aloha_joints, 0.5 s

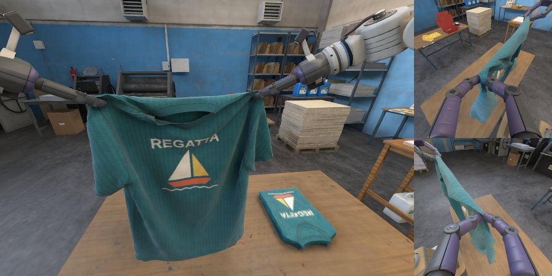R joints 150 52 -117 85 -43 45 -167, 483 -247 742, 50 71 -50, 82 -57 0, 0, tips 0 -8 147, 0 7 148. L joints 148 42 -115 94 -32 33 -149, 480 134 740, 49 -71 -50, -82 -57 0, 0, tips 0 6 147, 0 -9 148. Torso joints 701. Base. Head -13 24. Camera 106 -21 805, 89 -20 -41, -22 -98 0
[2.585, 0.736, -2.014, 1.642, -0.556, 0.580, -2.605, 0.00, 0.000, 0.006, 0.147, 0.000, -0.009, 0.148, 2.610, 0.912, -2.043, 1.487, -0.743, 0.793, -2.916, 0.00, 0.000, -0.008, 0.147, 0.000, 0.007, 0.148, 0.701, 0.000, 0.000, 0.000, -0.222, 0.418]

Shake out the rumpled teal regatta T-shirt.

[2.585, 0.736, -2.014, 1.642, -0.556, 0.580, -2.605, 0.00, 0.000, -0.021, 0.130, 0.000, 0.029, 0.122, 2.610, 0.912, -2.043, 1.487, -0.742, 0.793, -2.916, 0.00, 0.000, 0.019, 0.131, 0.000, -0.033, 0.121, 0.701, 0.000, 0.000, 0.000, -0.222, 0.419]
